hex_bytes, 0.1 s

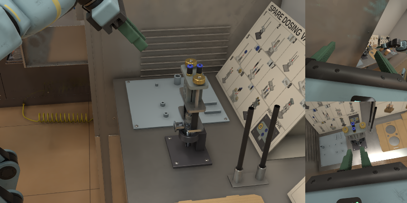R -22 332 709, 63 77 9, 14 0 -99, 22. L -338 99 1235, 90 14 -40, -40 -7 -92, 110. Base. Camera 646, 1 56 83, 100 -2 0

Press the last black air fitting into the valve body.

done
